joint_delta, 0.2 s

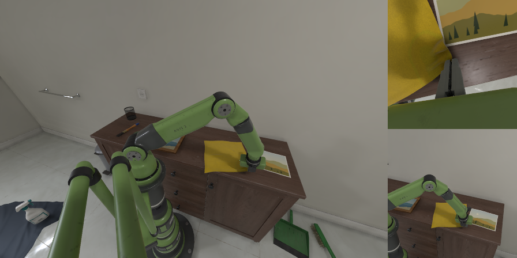R joints 19 58 88 28 27 -104, 515 -121 2, 31 13 -94, 71 -69 13, 2. Camera 38 -400 604, 35 74 -57, 90 -43 0

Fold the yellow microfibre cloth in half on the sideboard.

R518499502504505476499
